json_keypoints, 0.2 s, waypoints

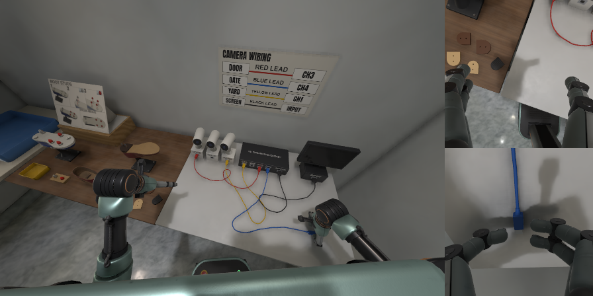R 260 -423 36, -6 -18 -98, 96 -28 0, 27, tips 0 -23 129, 12 22 130, -12 22 130. L 421 248 235, 42 0 -91, 0 -100 0, 126, tips 0 75 145, 12 -74 147, -12 -74 147. Base. Camera 129 -6 786, 65 -4 -76, -6 -100 0
{"right": {"points": [266.6, -401.7, 154.2, 237.2, -416.6, 36.4, 282.5, -429.8, 36.3], "thumb": [0.0, -22.6, 129.1], "index": [11.5, 21.8, 130.4], "middle": [-11.5, 21.5, 130.4]}, "left": {"points": [370.5, 248.5, 343.9, 421.0, 175.4, 235.1, 421.1, 321.5, 235.1], "thumb": [0.0, 75.1, 145.4], "index": [11.5, -74.0, 146.6], "middle": [-11.5, -74.0, 146.6]}, "base": [0.0, 0.0, 0.000]}

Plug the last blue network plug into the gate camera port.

{"right": {"points": [267.4, -400.0, 134.3, 238.0, -415.0, 16.5, 283.5, -428.3, 16.4], "thumb": [0.0, -23.3, 129.2], "index": [11.5, 21.5, 130.3], "middle": [-11.5, 22.3, 130.6]}, "left": {"points": [370.5, 248.7, 343.8, 421.1, 175.6, 235.0, 421.2, 321.7, 235.0], "index": [11.5, -74.1, 146.5], "middle": [-11.5, -74.1, 146.5]}}
